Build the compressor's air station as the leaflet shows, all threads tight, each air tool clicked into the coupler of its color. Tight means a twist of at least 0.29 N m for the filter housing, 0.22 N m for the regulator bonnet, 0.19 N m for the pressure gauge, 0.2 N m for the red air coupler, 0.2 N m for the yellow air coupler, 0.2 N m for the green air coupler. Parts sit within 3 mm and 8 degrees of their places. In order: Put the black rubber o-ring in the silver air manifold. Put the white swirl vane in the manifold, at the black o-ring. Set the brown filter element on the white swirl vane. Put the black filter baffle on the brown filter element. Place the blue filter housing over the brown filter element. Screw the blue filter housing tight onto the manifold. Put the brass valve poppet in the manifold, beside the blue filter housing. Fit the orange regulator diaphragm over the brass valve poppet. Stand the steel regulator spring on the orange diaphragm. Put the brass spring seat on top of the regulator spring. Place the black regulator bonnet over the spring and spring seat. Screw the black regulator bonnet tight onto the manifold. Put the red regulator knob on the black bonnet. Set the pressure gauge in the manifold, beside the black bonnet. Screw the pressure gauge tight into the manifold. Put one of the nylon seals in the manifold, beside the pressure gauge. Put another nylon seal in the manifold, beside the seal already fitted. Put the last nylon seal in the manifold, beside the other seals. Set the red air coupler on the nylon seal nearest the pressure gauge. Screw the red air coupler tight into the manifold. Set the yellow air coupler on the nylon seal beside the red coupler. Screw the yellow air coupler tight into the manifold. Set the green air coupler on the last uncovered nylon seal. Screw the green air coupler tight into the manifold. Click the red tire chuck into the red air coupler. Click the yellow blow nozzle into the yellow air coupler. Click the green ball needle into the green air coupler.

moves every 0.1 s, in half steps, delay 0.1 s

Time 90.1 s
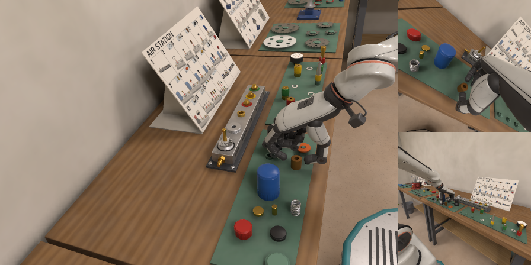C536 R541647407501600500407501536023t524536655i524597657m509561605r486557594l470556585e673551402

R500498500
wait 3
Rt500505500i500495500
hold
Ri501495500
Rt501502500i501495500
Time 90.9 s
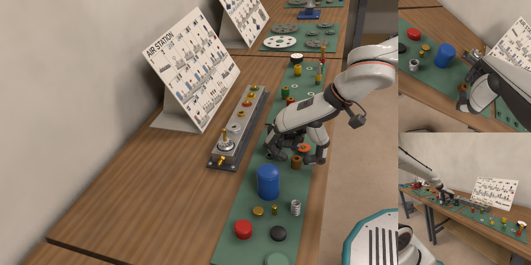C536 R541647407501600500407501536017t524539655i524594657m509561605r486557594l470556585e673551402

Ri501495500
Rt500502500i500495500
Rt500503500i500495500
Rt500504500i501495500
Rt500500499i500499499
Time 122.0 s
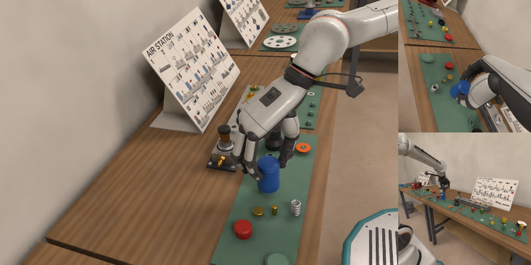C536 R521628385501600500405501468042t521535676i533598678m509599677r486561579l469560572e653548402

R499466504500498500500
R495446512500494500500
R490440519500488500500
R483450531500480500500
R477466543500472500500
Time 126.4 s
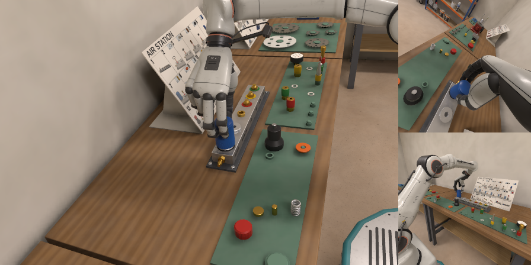C536 R499623423500600501465501406042t520534676i533598678m508598677r486561579l469560572e602566421

R504500499500566500500t503519496i499490498m500492498
R506500499500578500500t502517497i499491498m500493498
R504500499500576502500t503515497i499492498m500494498
R504502499502574501500t504514497i499493498
R504500499502570501500t504513498
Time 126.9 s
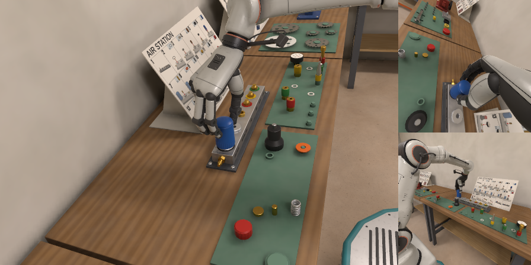C536 R499623422502600500418501442043t519534676i534598678m509599677r486561579l469560572e618556414

R504500499503562503500
R504502499502556501500t504514497
R504502499502556501500i499492498
R504502499502556501500
R503502497502554501500t502515497i498491498m500493498
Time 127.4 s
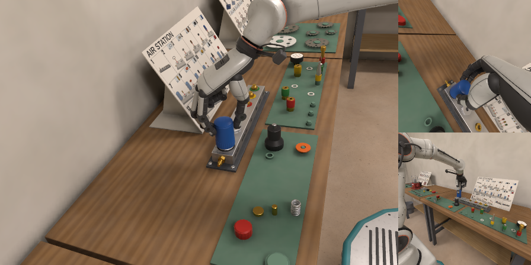C536 R498623423501600499400501495043t521534676i534599678m509599677r486561579l469560572e631551407

R503500497502554500500t502516497i498490498m500492498
R503502497502554500500
R501502498502554500500i499489498
R501502498502560500500t503516497
R502502500502564500500
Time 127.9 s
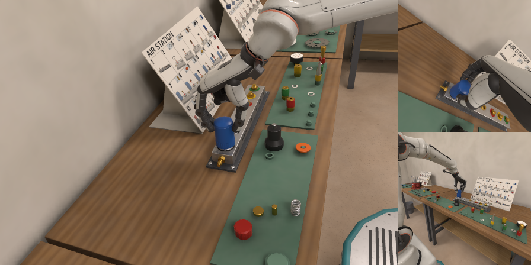C536 R498623423501600499411501545043t520535676i534599678m509599677r486561579l469560572e634550404

R502502500502568500500
R500502500501580498500t503514497i498491498
R500502500501590498500t503513497m500493498
R500502500501590498500
R500502500501584496500
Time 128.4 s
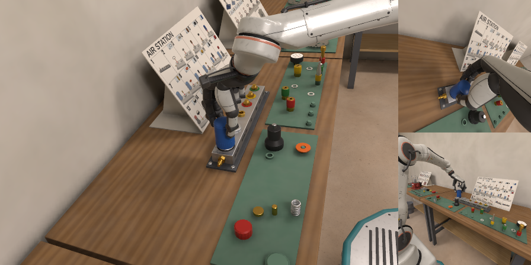C536 R498623423499600499464501593043t522534676i534599678m509599677r486561579l469560572e622554401

R500502500501580496500t502515497
R500502500501570496500
R500500502500562498500
R500500502500558498500
R500502502500546498500t501508499i499495499m500496499
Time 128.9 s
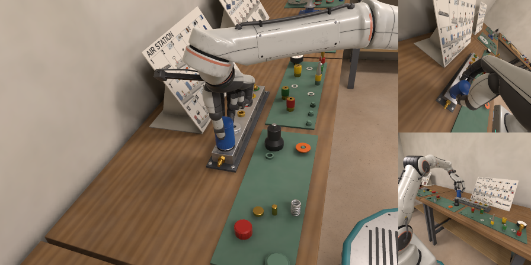C536 R498623424499600499530501595043t521534676i533598678m509599677r486561579l469560572e599566398

R502502501500526498500t501500500i500501500m500499500
R502502501500510498500t501499500m500501500
R502502501500506498500t501499500i500502500m500502500
R502500501500492498500t500498500i500502500m500502500
R502498501500468498500t500498500i500503500m500503500
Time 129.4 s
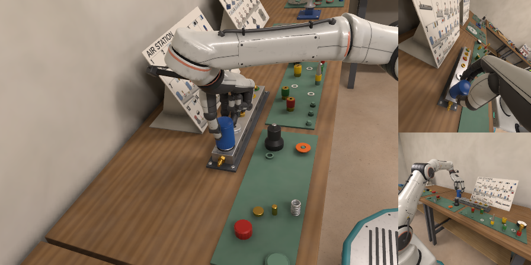C536 R498624424499600500546501589047t521532677i534601678m509601678r486561579l469560572e590574398

R504496501500452500500t500496500i500503500m500503500
R504496501499446502500t500497500
R502496500499440502500r500499502l500499502
R502496500500430502500i500501500r500497509l501497507
R504496499501422504500m500501500r500498506l501498505
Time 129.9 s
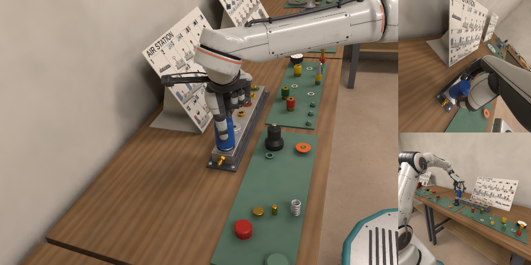C536 R498624424502600499499501600054t521528677i534604678m509604678r486560581l469559574e604563398

R504496501499414504500r500496506l501498507
R504494501497410505500r500497505l501499506
R504494501499416504500l501499505
R504494501499426504500r500500503
R504496501497430505500r500501502l500500501
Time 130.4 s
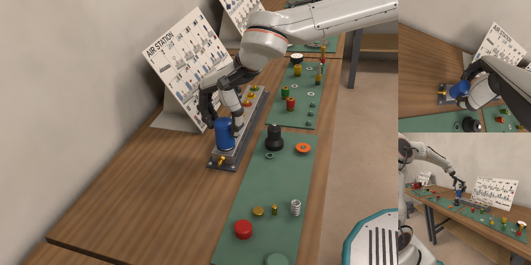C536 R498624423503600500428502570055t521528677i534605678m509605678r486556591l470556584e627552402

R505496503497434505500
R503496503499442504500r500501502
R503496503499446502500
R503496503499448502500
R501496504497448503500
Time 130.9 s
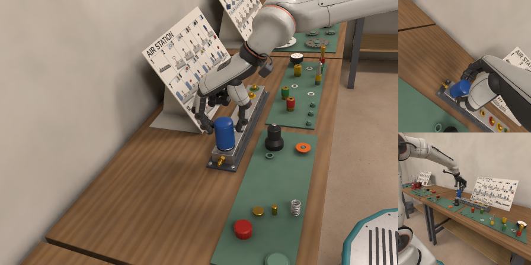C536 R498624423502600501402502519055t521528677i534605678m509605678r486557594l470556584e634550405

R500498502496446501500
R500498502498446500500
R500496502499446502500
R502496501496442501500
R502498501496436499500
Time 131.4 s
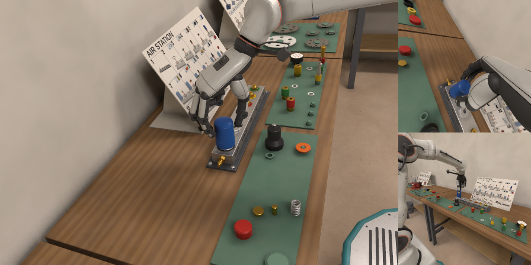C536 R499624423501600502405502468055t521528677i534605678m509605678r486557594l470556584e629552409

R500498502498432499500
R500498502498428499500
R500498502498420499500
R500500502498418499500
R500500500497426497500
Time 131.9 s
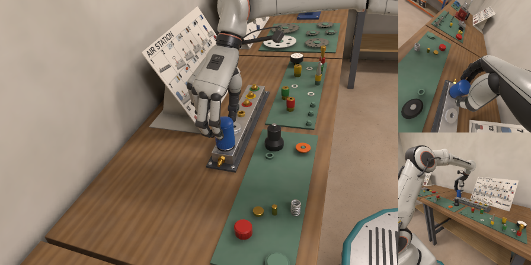C536 R499623423499600502447502415055t521528677i534605678m509605678r486557594l470556584e612560417

R500498500497436497500
R500498500497438497500t500501500i500499500m500499500
R502500500499454496500t500505500i500496500m500495500
R502502500499478496500
R504498499499494496500t500505500i500496500m500495500
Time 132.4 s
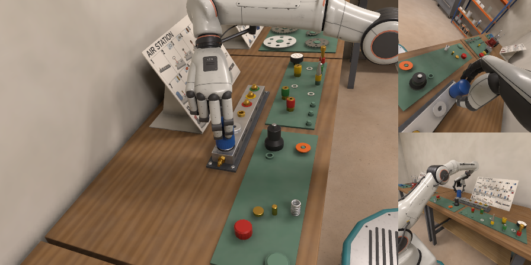C536 R499623423499600501497501400050t521531677i534602678m509602678r486557594l470556584e592576423

R504498499499496496500t500504500i500501500m500496500
R502500500501514498500t501505499i500497499m500497499r500500499
R502500501500540500500t501516497i499493499m500494498r500500496l501500497
R504498501500554500500t502524494i499488498m500489496l501501496
R504496501500560502500r500500496
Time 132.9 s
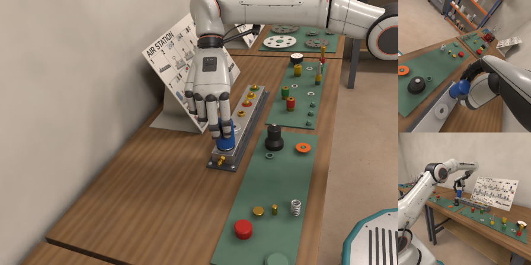C536 R499624423501600501481501402044t520535676i534600678m509600678r486557591l470556583e594574423

R504496499500568502500i499488498m500488497r500500496l501501496
R504496499501576504500t503520495i498490498m500489497r499500496
R504496499501580504500t504519495i499491498m500490497r499501496l500501497
R504498499501576504500t503517496i499492498m499491497r500501496l500501497
R504498499501574504500t503516497m499492498r500501496l500501497
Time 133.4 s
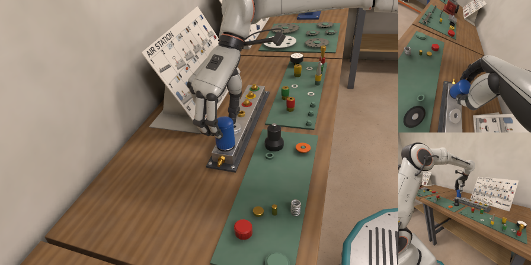C536 R499624423503600500424502435043t521535676i534599678m509599677r486557585l470558577e614558416

R504496499503568503500i499493499r500501496l500501497
R504496499503560503500m500493498l500501497
R503498497503558503500t502516497r499502498
R503498497502558501500t502515497
R501498498502554501500t502514497m500494498r499502499
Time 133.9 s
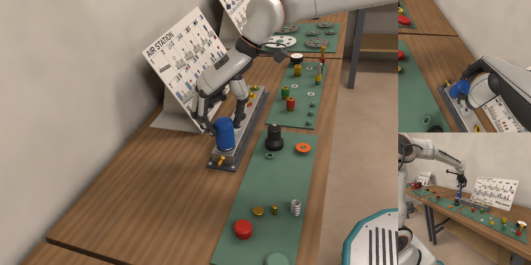C536 R498624423502600499401502490043t521535677i534599678m509599678r486559580l469559573e630551408

R501498498502554501500t502513497i499494498r500502499
R501498498502554501500i499494499
R501498498502554500500
R501498498502558500500t503515497
R501498498504562499500i499493498m500493498
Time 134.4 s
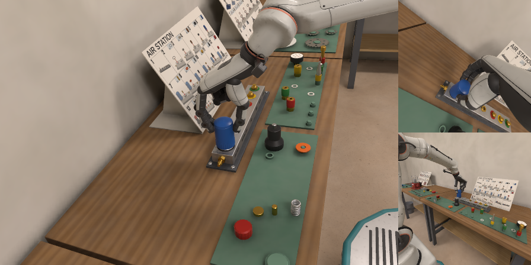C536 R498624423501600498408502540043t521534676i534599678m509599678r486561579l469559572e634550404

R500498498504566499500
R500498498502572500500
R500498500502580500500t502516497
R500498500501586498500i498492499m500493498
R498498500501588498500t502517496
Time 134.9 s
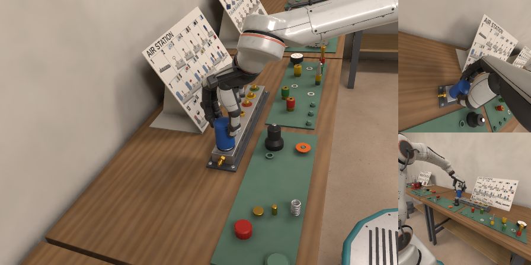C536 R498624424499600498455501589043t521534677i534599678m509598677r486561579l469559572e625553401

R498498500501584498500
R500498500501574498500t503516497i499493499
R500498502501564496500
R499498502501558496500t503514497i499494498m500494498
R499498502500556498500t502511498i499495499m500495499
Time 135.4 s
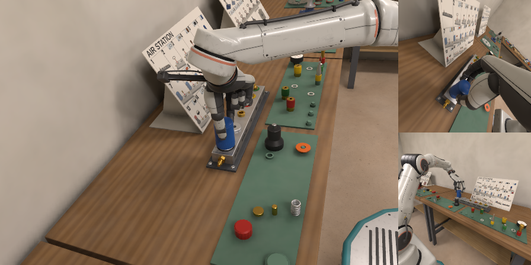C536 R498624424499600499524501597043t521534677i533599678m509598678r486561579l469559572e601564398

R500498502500536498500t501504500i500498500m500498500
R500500502500516498500t501499500i500500501m500500499
R502500501500506498500t501499500i500501500m500501500
R502500501500504500500t501498500i500502500m500501500
Rt501498500i500503500m500502500
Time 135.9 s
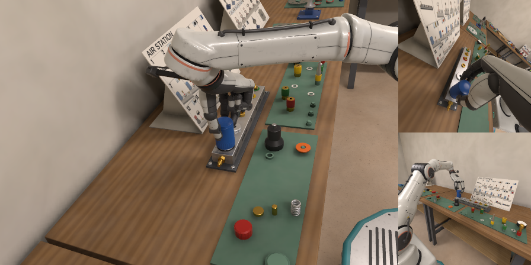C536 R498624424500600500546500589047t520532677i534601679m508600678r486561579l469559572e590574398

R502498501498502500500t501495500i500505500m500505500r500499501l500499501
Ri500503500r500498506l501497504
Rt500498500m500502500r500498505l501497508
R504498499500496500500r500498509l500499505
R504498501500478500500l500499503
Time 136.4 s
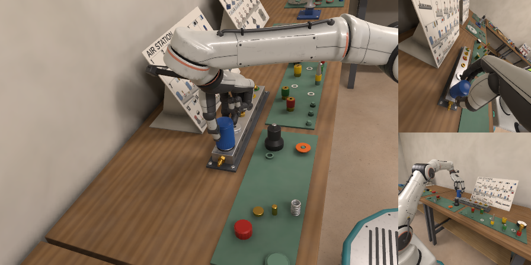C536 R498624424499600499547501588056t521528677i534605679m509605678r486559585l469556578e590574398

R504496501500458500500r500499506l501500502
R502496501500450500500l501500502
R502496500500446502500r500500503l501500502
R502496501500436502500l500500503
R504494501501426504500
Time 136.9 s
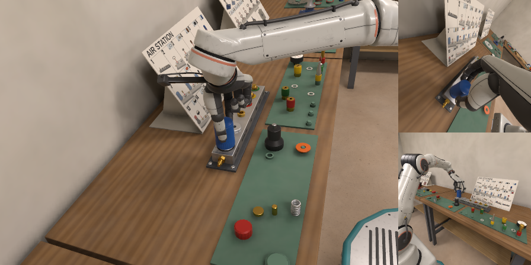C536 R498624424502600499506501600056t521528677i534605679m508605678r486557593l470556582e602564398

R504496501499420504500l500500502
R504496499499416502500
R504494501499412502500
R504494501499418504500
R505494503498428507500
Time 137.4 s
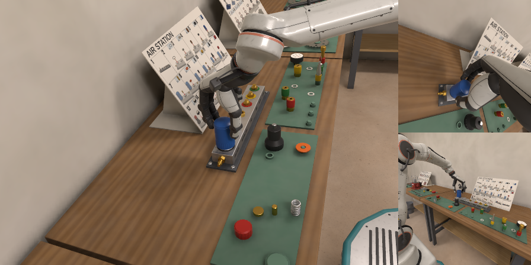C536 R498624423503600500435502576056t521528677i534605679m508605678r486557594l469556584e624553401

R504496501497432505500
R503494503499438504500
R503496503499444504500
R503496503497446503500
R503498503497446503500
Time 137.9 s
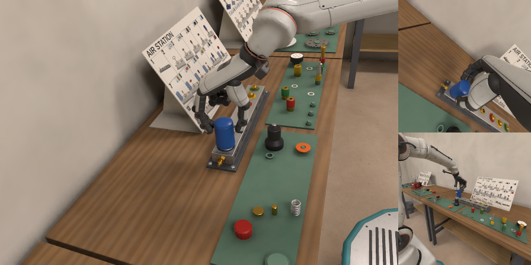C536 R498624423502600501403502525056t521528677i534605679m508605678r486557594l469556584e634550404

R501496504499448502500
R503498503498446500500
R501496504498446500500
R500496502496444501500
R500498502496440501500
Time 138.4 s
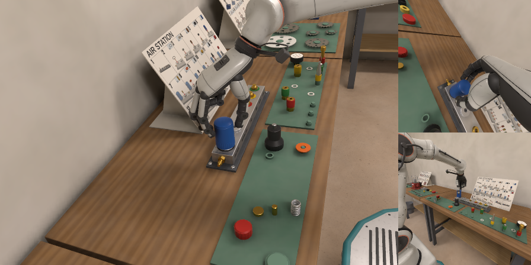C536 R499624423501600502403502474056t521528677i534605679m508605678r486557594l469556584e630552408

R501500504498436500500
R501498504498430500500
R502498501498424499500
R502498501497420497500
R500500500497422497500
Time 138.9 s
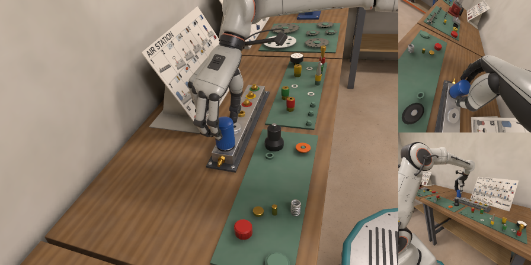C536 R499624423500600502439501421055t521528677i534605679m508605678r486557594l469556584e615558416

R500500500497430497500
R502500500499436496500
R502500500499444496500t500504500i500494500m500497500
R500500500499466496500t500505500i500493500m500495500
R502500500499486496500t500505500i500493499m500495500
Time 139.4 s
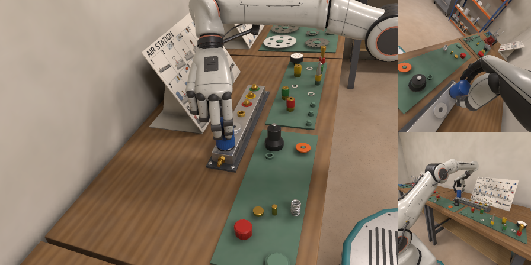C536 R499624423499600501495501400051t521530677i534602679m508603678r486557594l469556584e593574423

R504498501499494496500t500505500i500498499m500495500
R504500501500502498500t500504499i500495499m500498499
R502500501500524498500t501512497i499492498m500495498r500500497l501500497
R502498501500548500500t502519496i498488498m500492497r500500496l501501496
R502498501500558502500t503519496r500500496
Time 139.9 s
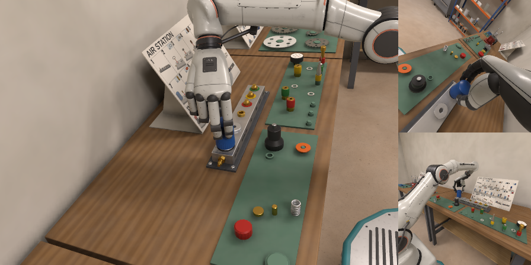C536 R499624423501600501487501401044t520534676i534598678m508599677r486557592l470556583e592575423

R504498501500566502500m500492498r500500496l501501496
R504498501500574502500t503517496r500500496
R504498501501580504500t503515497i499490498m500493498r500501496l500501497
R504498501501580504500m500494498r500501496l500501497
R504498501503576503500t503514497i499491498r499501496l500501497
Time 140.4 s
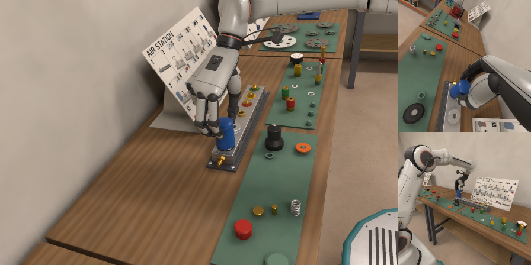C536 R499624423503600500429502430043t520534676i534598678m509599677r486558586l470558577e612559417

R504498501503572503500t503513497r499501496l500501497
R504498499503566503500r499501497l500501497
R504498499503558503500r500502497
R504498501504556501500t503513498
R504498499504556501500
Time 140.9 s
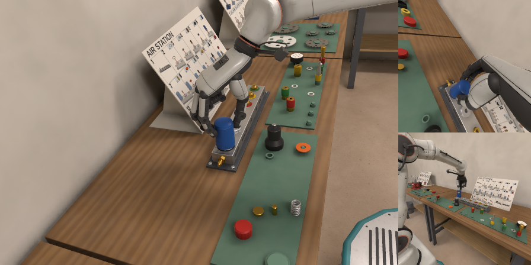C536 R498624423502600499401502484043t521534676i534598678m509599677r486559580l469559573e629552409

R504498499502556501500t503514497r499502499
R504498499502554501500
R504498499502552500500
R504498499502556500500
R504498499502562500500
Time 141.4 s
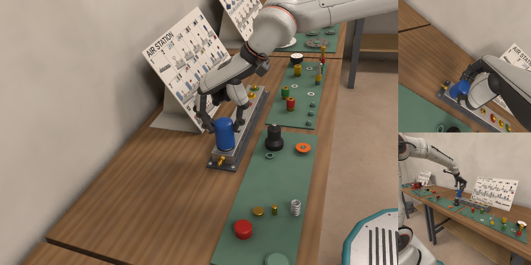C536 R498624423501600498406502535043t522534676i534599678m509599677r485561579l469559572e634550405

R502498500504564499500
R502498500504566499500
R501498498501578498500
R500500500501586498500
R500500500501586498500
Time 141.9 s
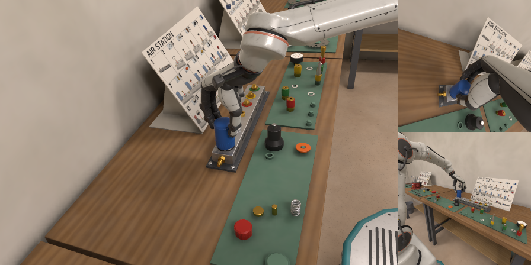C536 R498624423500600498448502586043t522534676i534599678m509599677r485561579l469559572e626552402

R500498500501584498500
R500498500501580496500
R500498500501570496500
R500498502501562498500
R502498501500560498500
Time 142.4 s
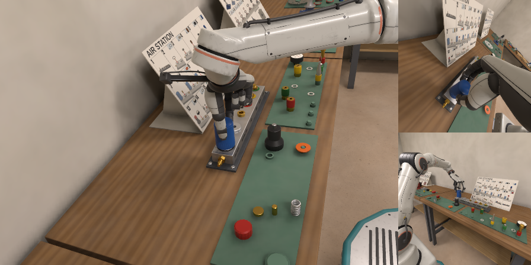C536 R498624424499600499518501598043t521534676i534598678m509598677r485561579l469559572e603563398

R500498502500548498500t501507499i499495499m500498500
R500500502500526498500t499500500i499500500m500501500l500500501
R502500501500510498500t500499500i500501500l500500501
R502500501498504499500t501498500i500502500m500501500l501500500
R502498501500490498500t501498500i500502500m500502500l501500500
